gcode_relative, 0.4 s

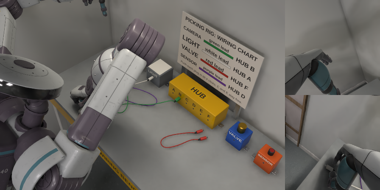R 410 200 14, 0 1 -100, -11 99 1, 13, tips 24 35 133, 26 81 135, 9 55 93. L 757 516 276, 1 0 -100, 0 -100 0, 119, tips 22 14 152, 30 -130 154, 6 -130 154. Base. Camera -36 -740 1209, 45 50 -74, 75 -66 0

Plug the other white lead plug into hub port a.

T1 G91 G1 X-2.8 Y-0.2 Z-8.8 A0.0 B0.0 C0.0 S12.3
